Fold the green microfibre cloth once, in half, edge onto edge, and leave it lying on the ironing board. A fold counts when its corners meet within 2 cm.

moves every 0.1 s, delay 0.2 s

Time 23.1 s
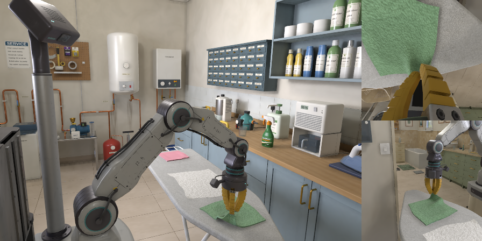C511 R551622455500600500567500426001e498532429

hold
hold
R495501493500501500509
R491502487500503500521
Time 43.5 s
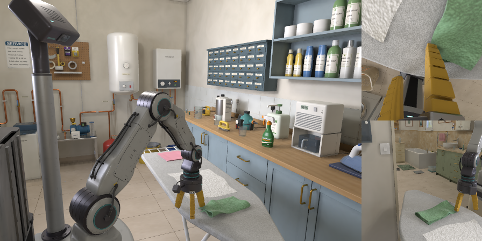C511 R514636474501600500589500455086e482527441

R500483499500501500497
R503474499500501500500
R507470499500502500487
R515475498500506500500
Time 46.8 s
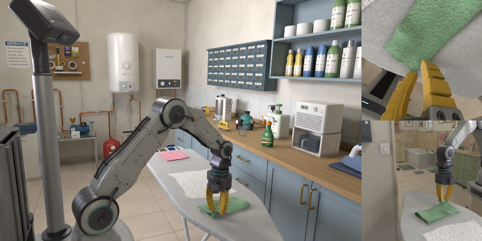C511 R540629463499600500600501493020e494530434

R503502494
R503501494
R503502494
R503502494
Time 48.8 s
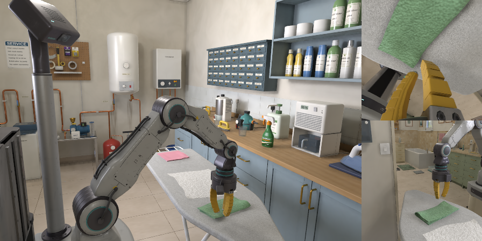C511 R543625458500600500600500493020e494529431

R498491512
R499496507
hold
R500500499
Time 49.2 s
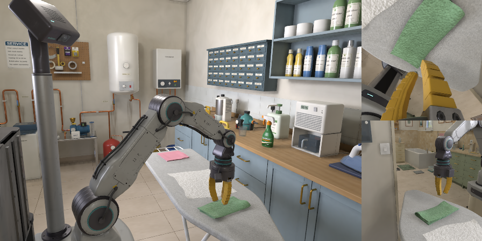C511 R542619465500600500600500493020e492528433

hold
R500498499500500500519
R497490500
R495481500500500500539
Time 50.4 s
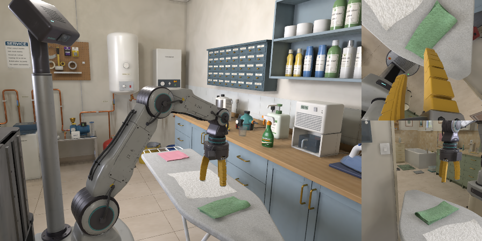C511 R536599467500600500600500493075e484522430

R500500499
hold
hold
hold
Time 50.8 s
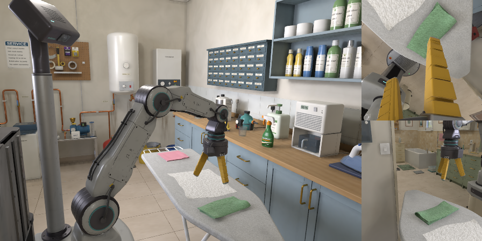C511 R535597467500600500600500493101e482521429

hold
hold
hold
hold
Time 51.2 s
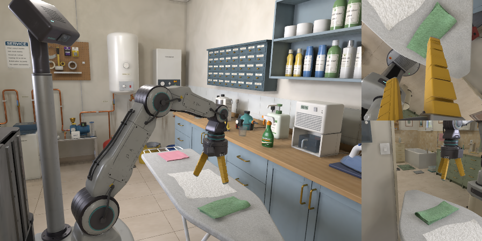C511 R535597467500600500600500493101e482521429

hold
hold
hold
hold
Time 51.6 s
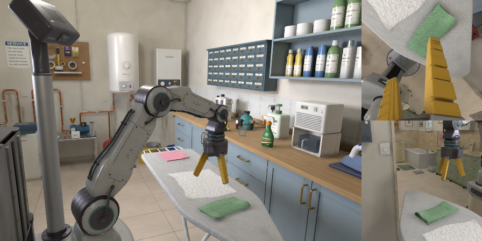C511 R535597467500600500600500493101e482521429

done
